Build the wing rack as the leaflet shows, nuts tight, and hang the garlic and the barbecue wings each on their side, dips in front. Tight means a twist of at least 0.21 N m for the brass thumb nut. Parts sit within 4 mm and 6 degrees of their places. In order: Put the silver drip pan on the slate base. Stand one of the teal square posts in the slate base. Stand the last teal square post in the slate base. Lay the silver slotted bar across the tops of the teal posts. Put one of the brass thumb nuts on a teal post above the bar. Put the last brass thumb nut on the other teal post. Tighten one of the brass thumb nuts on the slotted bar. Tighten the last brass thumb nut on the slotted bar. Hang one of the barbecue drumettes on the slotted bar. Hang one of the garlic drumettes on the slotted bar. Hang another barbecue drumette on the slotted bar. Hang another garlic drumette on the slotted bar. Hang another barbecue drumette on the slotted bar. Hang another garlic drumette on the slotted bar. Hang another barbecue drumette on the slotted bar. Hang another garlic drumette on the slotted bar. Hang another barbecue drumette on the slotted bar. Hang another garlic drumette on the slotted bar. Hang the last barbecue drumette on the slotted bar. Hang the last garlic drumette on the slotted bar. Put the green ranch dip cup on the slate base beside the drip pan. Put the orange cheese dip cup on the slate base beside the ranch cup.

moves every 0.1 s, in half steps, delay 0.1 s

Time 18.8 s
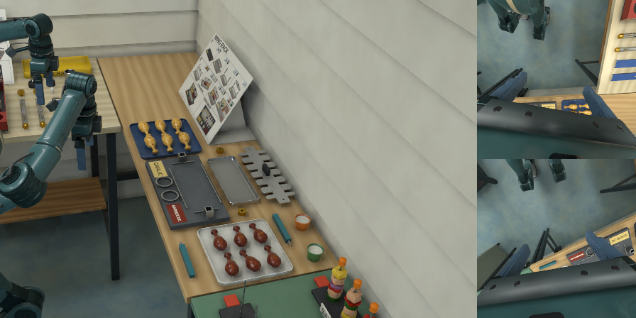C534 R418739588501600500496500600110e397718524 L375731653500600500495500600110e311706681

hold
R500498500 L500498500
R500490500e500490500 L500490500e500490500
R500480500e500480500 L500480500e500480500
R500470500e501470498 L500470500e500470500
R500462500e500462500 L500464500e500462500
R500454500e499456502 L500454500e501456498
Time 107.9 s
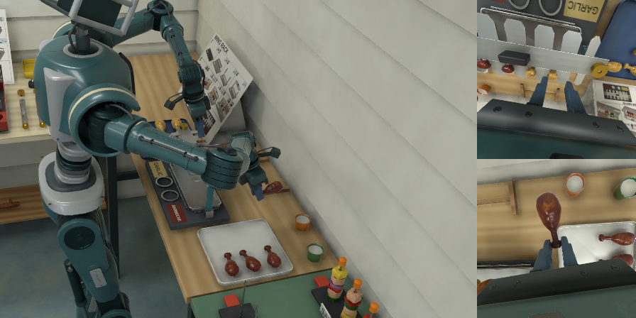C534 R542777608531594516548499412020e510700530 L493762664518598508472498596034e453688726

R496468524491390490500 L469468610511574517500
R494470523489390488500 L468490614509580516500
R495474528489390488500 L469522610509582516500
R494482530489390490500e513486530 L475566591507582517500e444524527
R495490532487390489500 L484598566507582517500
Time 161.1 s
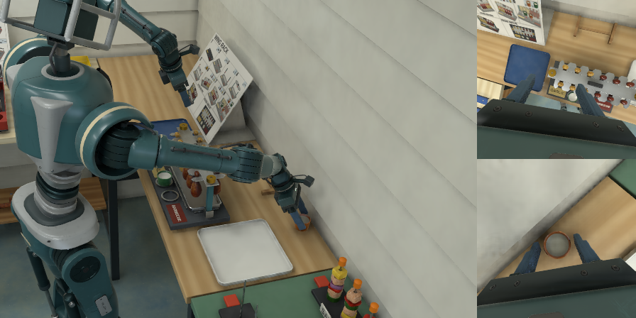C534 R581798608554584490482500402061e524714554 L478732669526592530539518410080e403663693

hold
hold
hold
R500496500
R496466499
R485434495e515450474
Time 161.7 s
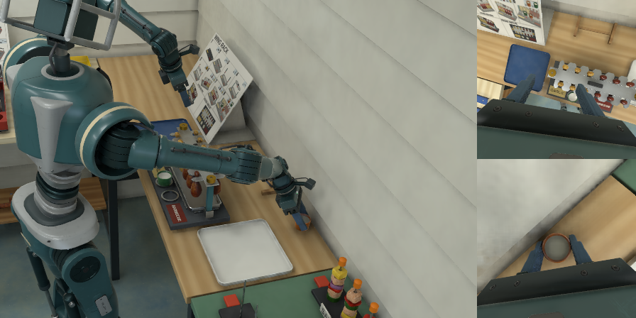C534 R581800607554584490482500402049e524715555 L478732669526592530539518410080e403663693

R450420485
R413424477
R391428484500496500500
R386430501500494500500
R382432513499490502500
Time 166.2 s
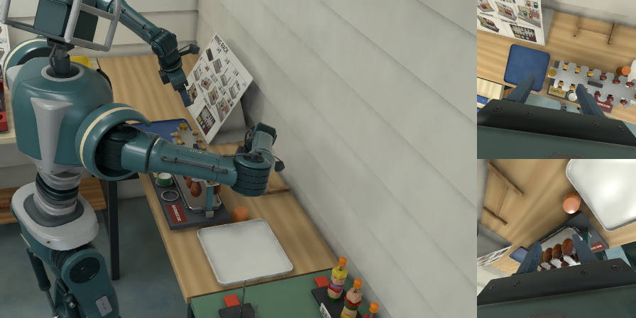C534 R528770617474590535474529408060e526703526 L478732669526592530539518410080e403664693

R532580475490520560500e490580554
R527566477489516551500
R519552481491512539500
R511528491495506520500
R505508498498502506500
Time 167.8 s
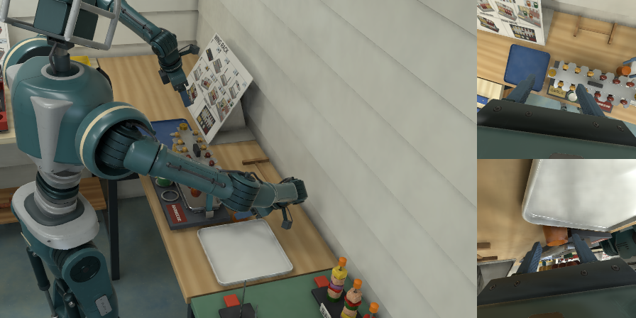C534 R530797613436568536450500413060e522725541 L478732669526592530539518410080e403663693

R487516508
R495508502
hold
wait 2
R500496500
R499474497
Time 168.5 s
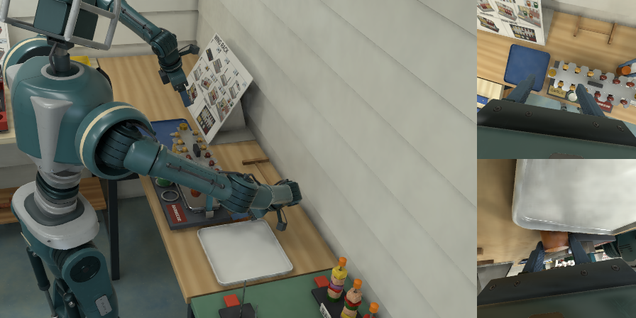C534 R528800614437568537450500413046e521727542 L478732669526592530539518410080e403663693

R499452496499500496500
R505454480496498473500
R507468467491496451500
R509480456488496437500
R508488452487494434500
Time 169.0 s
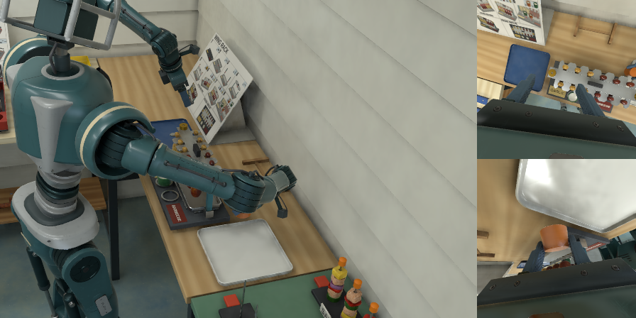C534 R529791609455583532452508413046e524717531 L478732669526592530539518410080e403663693

R507494449486492436500
R509496448483492437500
R510500446479492438500
R512504447477490437500
R511508449475490437500
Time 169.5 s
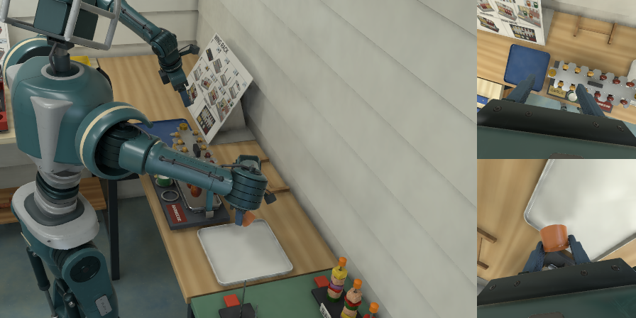C534 R531790595508598517467518408046e524705518 L478732669526592530539518410080e403663693

R513512449473492438500
R512518451470494439500
R511520455468494438500
R510522459468494440500e505544567
R510520463468496445500e501546572
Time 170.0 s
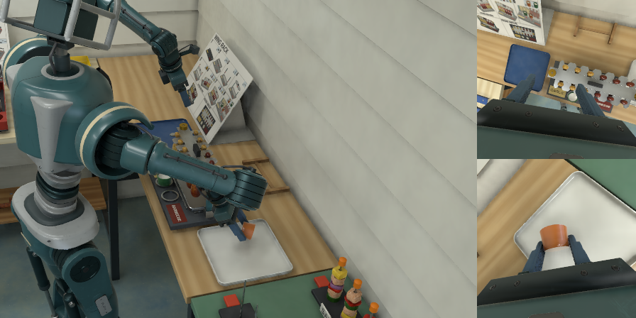C534 R534794583559580495481508402046e524710524 L478732669526592530539518410080e403663693

R505512479478498465500
R501504492492500487500
hold
hold
hold
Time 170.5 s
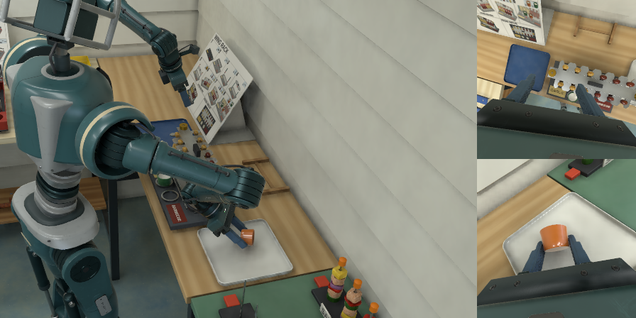C534 R535796579575565487483500402046e524716534 L478732669526592530539518410080e403663693

R502516501
R502530501499500502500
R500526500
R500512500500500500510
hold
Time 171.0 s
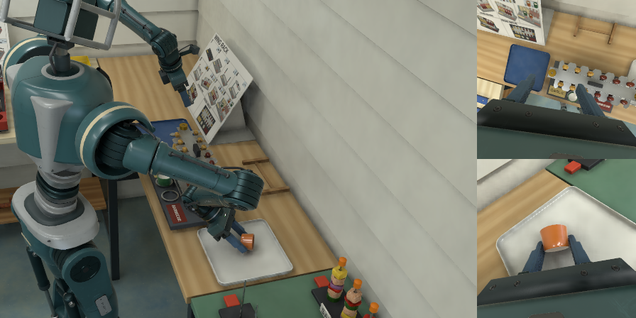C534 R535801579574566487482500402047e524719535 L478732669526592530539518410080e403663693

R500502500
hold
R500502500500500500516
hold
hold
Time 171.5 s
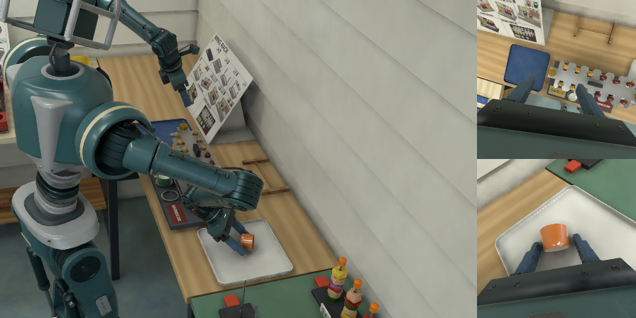C534 R535801579574565487482500402069e524719535 L478732669526592530539518410080e403663693

R500498500
R504498499501500504500
R527496494504500520500
R547492491506500538500
R535494495509500547500
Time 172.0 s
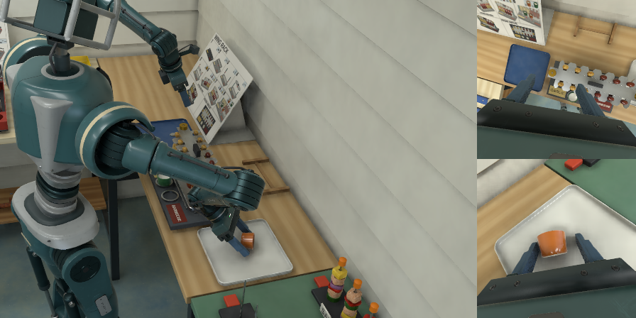C534 R539801578568572488483500402072e524717532 L478732669526592530539518410080e403663693

R509500503510500550500e499458453
R496502505510500552500e498468470
R492502504509502549500
R493502502509502549500
R491502501509500549500
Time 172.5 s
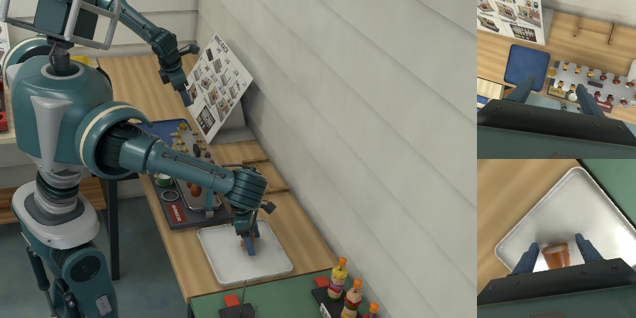C534 R541801578529596494482499402072e524706520 L478732669526592530539518410080e403663693

R493500502510500550500
R491500501510500550500
R490500503509500549500
R490500503509500549500
R490498503508500551500
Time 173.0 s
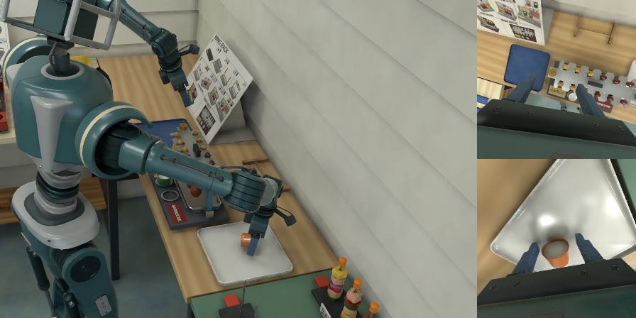C534 R539801579485599502483500402072e523706518 L478732669526592530539518410080e403663693

R491498501510500550494
R491500501510500550500
R492502499509500549500
R493500502509500549500
R494500500508500545500
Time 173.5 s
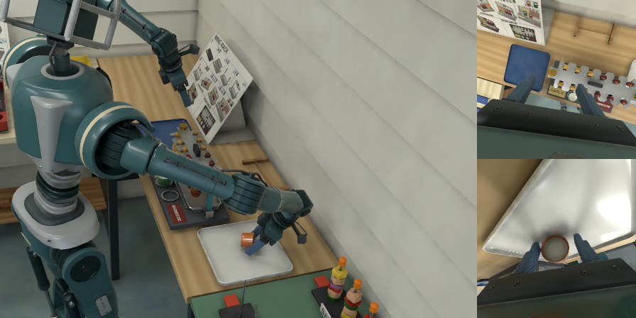C534 R537801579442581510483500401066e524715527 L478732669526592530539518410080e403663693

R496500499505500529500
R499500497
hold
hold
hold
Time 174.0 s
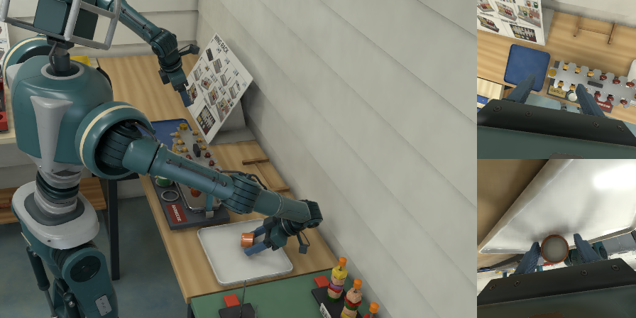C534 R536801579429569512483500401066e523723536 L478732669526592530539518410080e403663693

R501498503500498500490
R500498506500496500480
R498498506500496500500
hold
hold
hold
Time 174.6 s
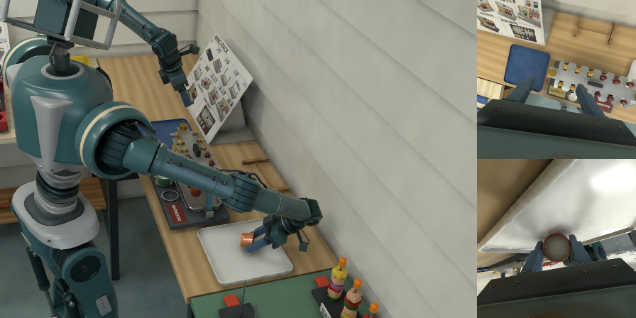C534 R536800580429569510485500401049e523723537 L478732669526592530539518410080e403663693

hold
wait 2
R501498498501500496500
R503488499498500482500
R503476499495500466500
R501470498493500458500
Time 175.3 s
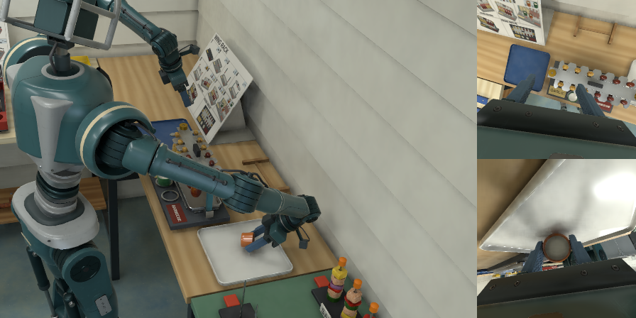C534 R536799579435575510485500401049e523720534 L478732669526592530539518410080e403663693

R489476494493498453500
R475486494492498449500
R462490493492498442500
R456488493492500438500
R454488493490500435500
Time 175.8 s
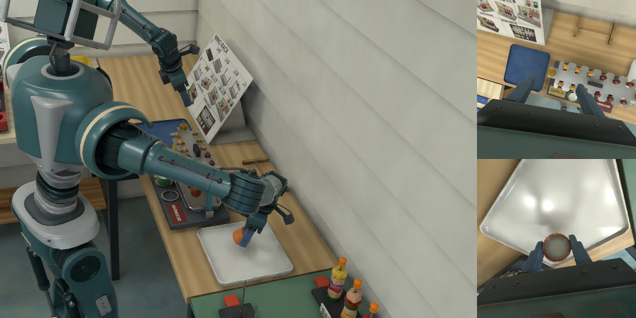C534 R531794578478597503486500401049e523705515 L478732669526592530539518410080e403663693

R456488493489498433500
R457486496489498433500e510496520
R456482500490498435500
R441482505493500447500
R413484515496504467500
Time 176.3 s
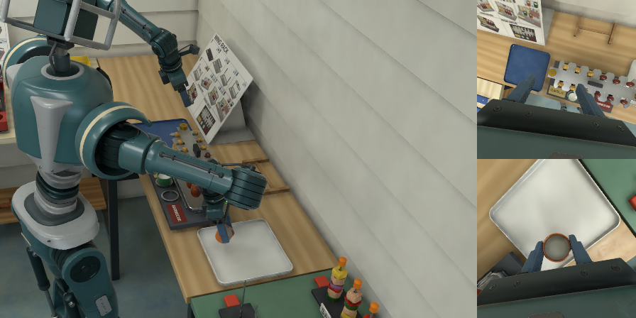C534 R519790577536593494487499401049e523703516 L478732669526592530539518410080e403663693

R396486526499506483500
R393490540499504489500e498556630
R404494558499494491500e488552642
R420496580501480492500e476542638
R435496598501468492500e468530626
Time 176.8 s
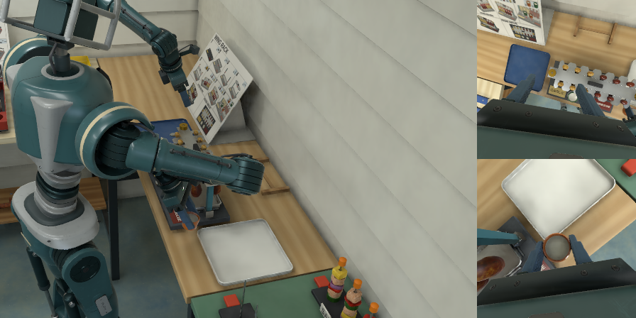C534 R493788587550587494488501401049e525716546 L478732669526592530539518410080e403663693

R448498609501462492500e463514614
R457500614503460492500e459504602
R461500615503462492500e458496593
R465502609501464490500
R469504597501468490500
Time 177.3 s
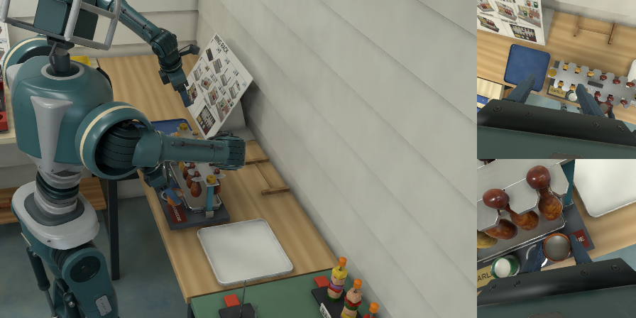C534 R480787616556582513521501402049e515720575 L478732669526592530539518410080e403663693

R479504569501476492500
R491502533
hold
hold
hold
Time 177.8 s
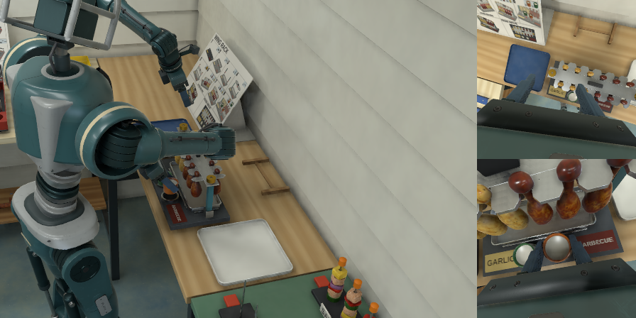C534 R476788628557579521534500406049e508719586 L478732669526592530539518410080e403663693

R500500500
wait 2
R501510498503500499500
R501520498
R499524497503500499500
R498522499
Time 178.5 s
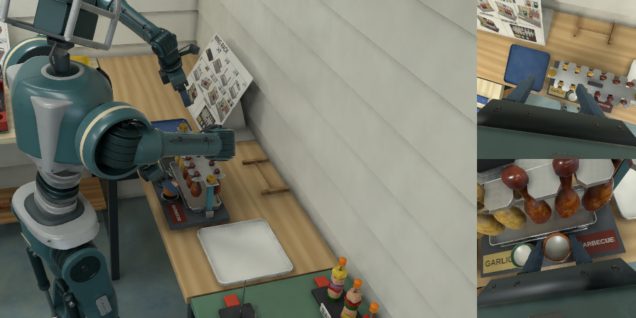C534 R476790628558579521534501406049e508720585 L478732669526592530539518410080e403663693

R500518500
R500514500
hold
hold
R500502500500500500511
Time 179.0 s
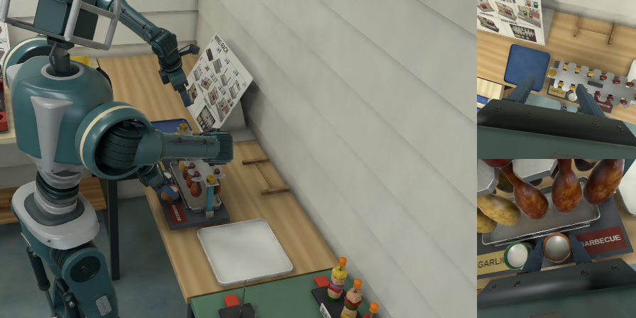C534 R476794628558578522534501406049e507723585 L478732669526592530539518410080e403663693

hold
hold
hold
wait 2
R498494499500500500520
R485470495499500502500
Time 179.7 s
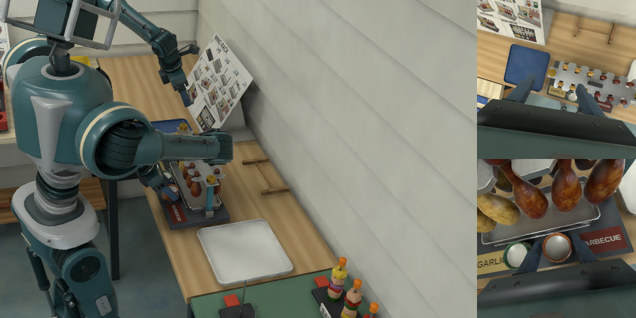C534 R476794628558578522534501406060e507723585 L478732669526592530539518410080e403663693

R473442491499500504500e503476510
R479412493496500511500e515434511
R491392497492500516500e527410503
R496382499491500520500e532414486
R496382499490500522500e528408480
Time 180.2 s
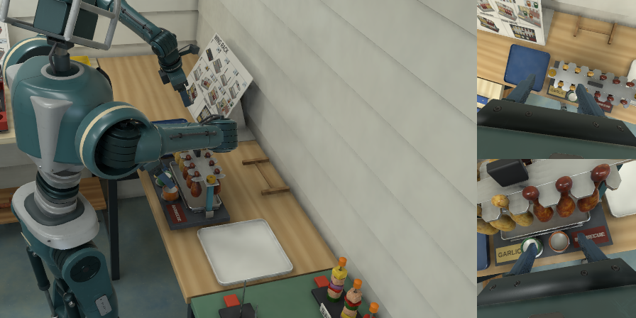C534 R472777626552583520534501406080e510711587 L478732669526592530539518410080e403663693

R496380499490502522500e523402476 Le500498500
R496382499491502520500e515396475
R496396499492500518500e512416472
R496414499493500515500e508442475
R498450499497500509500
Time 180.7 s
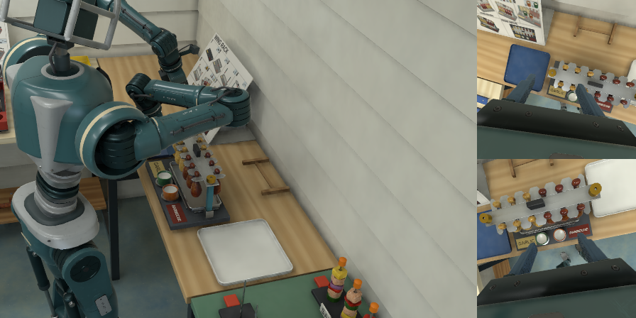C534 R471747626536592513534500406080e515687580 L478732669526592530539518410080e403663693

hold
hold
hold
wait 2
R501502503
hold
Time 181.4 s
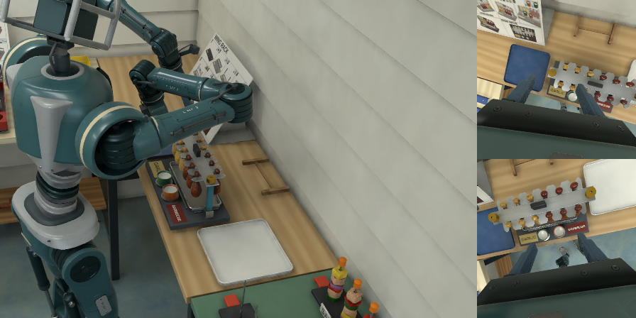C534 R471740626532594512534500406080e516684578 L478732669526592530539518410080e403663693

hold
hold
hold
hold
hold
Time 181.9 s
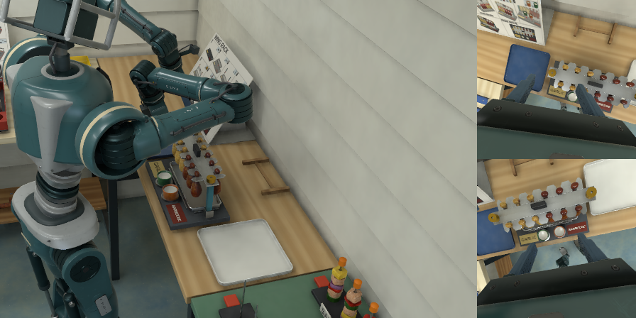C534 R471741626532594512534500406080e516684578 L478732669526592530539518410080e403663693

hold
hold
hold
hold
hold
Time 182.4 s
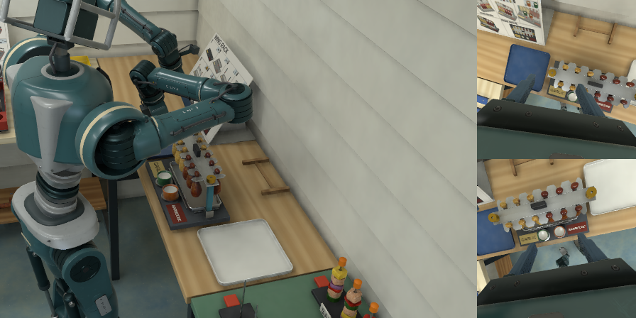C534 R471741626532594512534500406080e516684578 L478732669526592530539518410080e403663693

done
